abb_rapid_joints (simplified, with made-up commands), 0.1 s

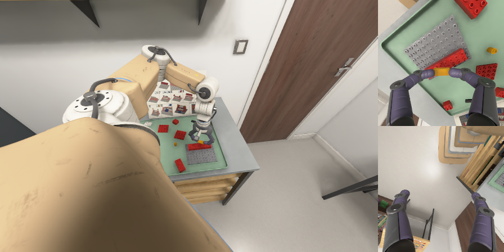R joints 150 27 -104 114 -83 54 84, 283 -201 419, 0 0 -100, 0 100 0, 126, tips 0 -74 146, 0 74 147. L joints 93 58 -111 114 -72 -7 90, 324 370 79, 1 1 -100, -59 81 0, 25, tips 0 22 130, 0 -19 131. Torso joints 562. Base. Head 58 46. Camera 60 69 613, 37 59 -72, 84 -54 0
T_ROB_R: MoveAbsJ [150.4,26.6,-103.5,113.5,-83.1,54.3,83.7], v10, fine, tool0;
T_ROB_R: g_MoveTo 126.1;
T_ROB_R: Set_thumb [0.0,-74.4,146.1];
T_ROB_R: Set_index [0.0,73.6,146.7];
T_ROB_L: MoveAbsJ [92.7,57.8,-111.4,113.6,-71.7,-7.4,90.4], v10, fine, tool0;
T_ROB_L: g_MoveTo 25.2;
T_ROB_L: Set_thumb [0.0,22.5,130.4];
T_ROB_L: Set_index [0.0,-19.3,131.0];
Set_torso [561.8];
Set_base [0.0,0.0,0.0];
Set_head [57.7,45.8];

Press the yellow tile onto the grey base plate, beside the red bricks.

T_ROB_R: MoveAbsJ [150.4,26.7,-103.4,113.6,-83.1,54.4,83.7], v10, fine, tool0;
T_ROB_L: MoveAbsJ [85.7,55.3,-111.0,110.8,-67.5,-11.5,106.1], v300, fine, tool0;
T_ROB_L: g_MoveTo 9.7;
T_ROB_L: Set_thumb [0.0,20.6,129.6];
T_ROB_L: Set_index [0.0,-16.9,129.8];
